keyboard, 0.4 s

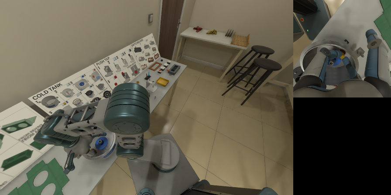R -302 576 121, 0 100 0, -82 0 57, 9, tips 0 -13 156, 97 0 156, 0 14 157, -97 0 156. Base. Camera 679, 0 77 64, 100 0 0

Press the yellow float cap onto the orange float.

> f1 x9 thumb 0 -10 5 middle 0 13 9
